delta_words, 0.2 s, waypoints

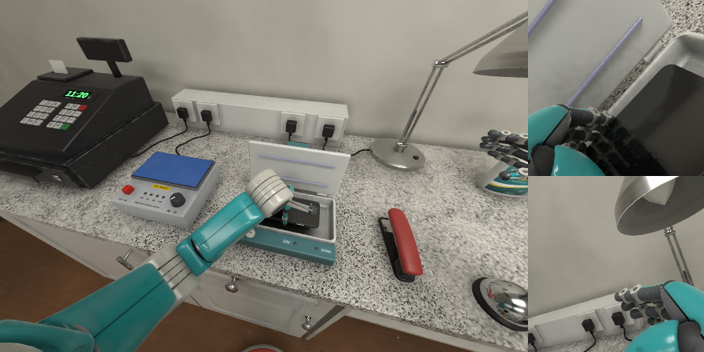R 304 155 196, -88 15 44, 43 -13 89, 63, tips 10 -8 81, 14 69 82, 3 70 83, -8 70 80, -19 69 68. L 56 377 273, 14 99 -2, -24 1 -97, 63, tips 10 9 81, 14 -71 82, 2 -71 82, -8 -70 80, -18 -66 69. Camera 423, 0 70 71, 100 0 0

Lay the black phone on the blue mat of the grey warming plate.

R right 0 L up 18 tipaway 0 close 8t500484503i500513503m500502500r500503501l500500500
